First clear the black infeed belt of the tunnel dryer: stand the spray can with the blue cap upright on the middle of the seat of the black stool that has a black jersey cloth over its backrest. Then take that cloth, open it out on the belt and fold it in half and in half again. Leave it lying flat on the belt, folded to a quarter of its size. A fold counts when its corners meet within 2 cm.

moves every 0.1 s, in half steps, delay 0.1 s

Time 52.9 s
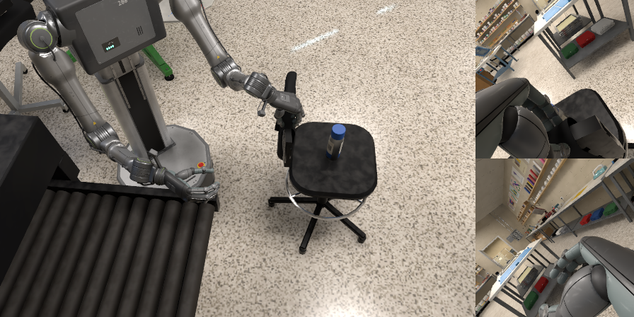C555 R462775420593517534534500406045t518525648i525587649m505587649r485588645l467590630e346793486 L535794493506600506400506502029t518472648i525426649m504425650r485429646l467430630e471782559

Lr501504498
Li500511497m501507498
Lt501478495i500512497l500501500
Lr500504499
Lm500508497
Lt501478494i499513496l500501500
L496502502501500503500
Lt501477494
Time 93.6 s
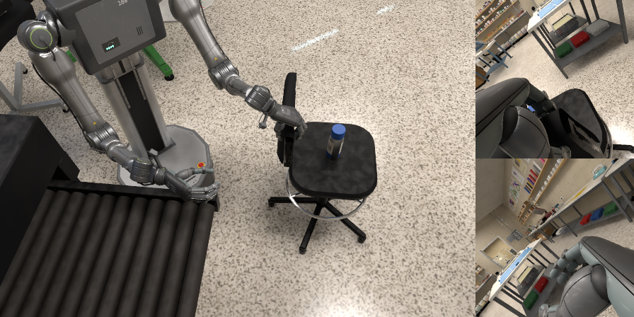C555 R462775420593517534534500406045t518525648i525587649m505587649r485588645l467590630e346793486 L534805484504600500400504501048t518476648i525411650m505410649r485411645l467410630e468783557

Lt500499500i500502500m500501500r500501500l500502500
Lt500495500i500504500m500503500r500505500l500504500
Lm500504500l500505500
Lt500496500i500504500m500504500r500505500l500505500
Lt500496500i500504500m500504500r500505500l500505500
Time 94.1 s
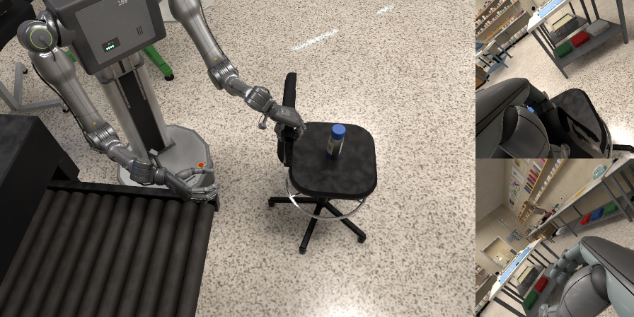C555 R462775420593517534534500406045t518525648i525587649m505587649r485588645l467590630e346793486 L534806484504600500400504501038t518472648i525417649m505415649r485417645l467414630e467783557

Li500504500m500504500r500505500l500505500
Lt500495500i500504500m500504500r500505500l500505500
Lt500494499i500504500m500504500r500505500l500506500
Lt500493499i500504500m500504500r500505500l500506500
Lt500498499i500504500m500504500r500506500l501506500
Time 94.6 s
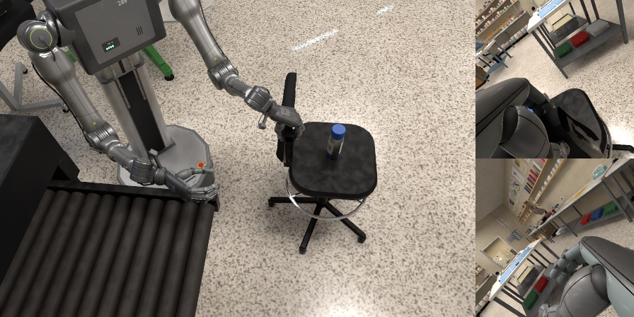C555 R462775420593517534534500406045t518525648i525587649m505587649r485588645l467590630e346793486 L534806484504600500400504501031t518470649i525423649m505421649r485423645l467422630e467783557

L499498502500500500500i500504500m500504500r500507499l501505500
Li500505500m500504500r500502499l501502499
Li500505500m500504500
Lt500496500i500506500m500505500
Li500507500m500506500
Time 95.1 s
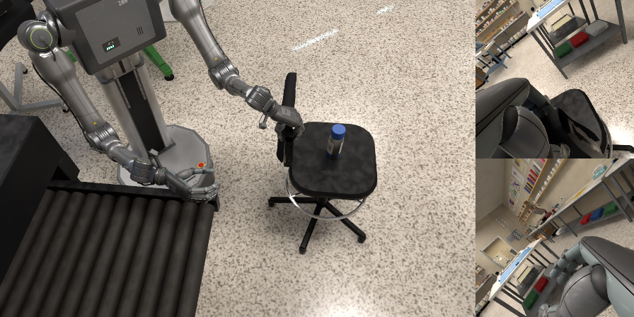C555 R462775420593518534534500406045t518525648i525587649m505587649r485588645l467590630e346793486 L535806484504600500400504502029t518473648i525427650m505426649r485425645l467425630e468783557

Lt500494499i500505499m500502499
Lt501487498i499508497m500504498
Lt501482496i499511496m500506497r501502499
Lt501481496i499512496m500507498
hold
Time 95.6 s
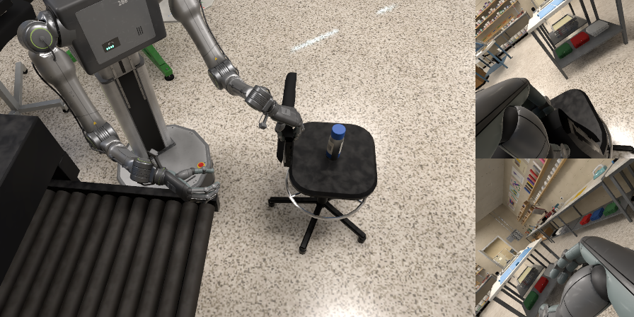C555 R462775420593517534534500406045t518525648i525587649m505587649r485588645l467590630e346793486 L535805484504600500400504502028t517472649i525428650m505426650r485425645l467425630e468783557

Lr500501500
L494498501
L494494501t501493499i500505499m500503499l500501500
L494488501t501489498i500507498m500504498r500505500l500505500
L496482502t501484497i499510497m500506498r500508500l500508500
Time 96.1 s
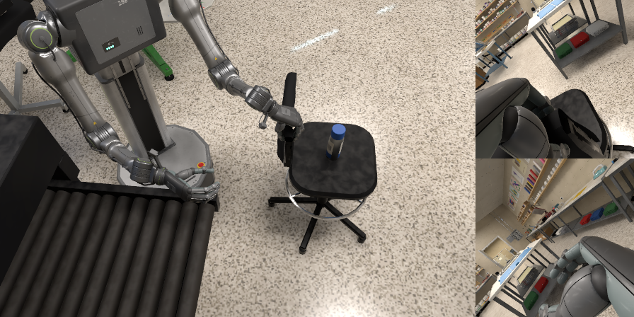C555 R462775420593517534534500406045t518525648i525587649m505587649r485588645l467590630e346793486 L535805484504600500400504502028t517472649i525427651m505426650r485425645l467425630e468783557

L496480502t501481496i499511496r500510499l500505500
L494476501r500505498l501504499
L493472500i499511497r501506498l501504499
L493470500m501506497
L493468500t502492499i500504499m500503499r500504498l501503499
